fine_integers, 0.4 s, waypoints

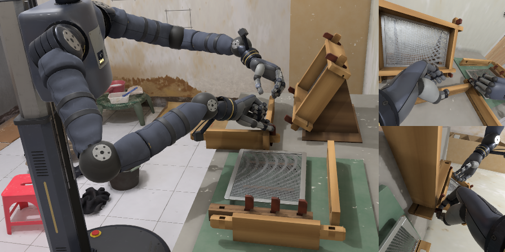R 614 -165 896, 86 -11 -50, 16 99 5, 0, tips 15 38 124, 16 58 125, 7 45 63, -10 43 56, -22 42 51. L 631 11 939, -17 -80 -57, -98 21 0, 24, tips 15 -28 124, 21 -67 125, 4 -67 125, -13 -67 122, -28 -69 109. Camera 472 -1287 1413, -7 91 -41, 100 4 -8
61392,-16542,89587,2000,20848,-416,0,1461,3822,12419,1593,5753,12531,667,4469,6300,-1032,4293,5572,-2211,4160,5078,63056,1078,93891,14373,-17810,7488,2405,1512,-2760,12411,2067,-6677,12537,436,-6653,12521,-1256,-6699,12155,-2751,-6917,10891

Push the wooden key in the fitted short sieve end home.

61434,-16558,89514,2003,20858,-420,1044,1531,2771,12425,1497,6710,12538,667,4469,6500,-1032,4093,5972,-2111,4060,5478,63087,1073,93878,14376,-17802,7474,2399,1504,-2715,12413,2066,-6671,12539,435,-6646,12524,-1260,-6738,12160,-2759,-6939,10889
